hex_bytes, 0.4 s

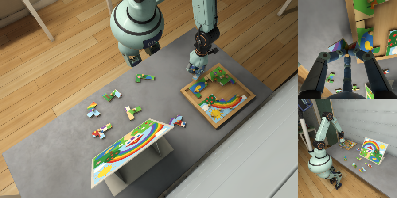R 227 848 561, -1 100 0, -12 0 -99, 8, tips 0 -12 146, 10 5 147, -10 7 146. Base. Camera 932, -2 91 42, 100 2 0

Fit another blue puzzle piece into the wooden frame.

AF18F57FD7F97FE489FFF8008008008097F48037EF7FB7FE800800800
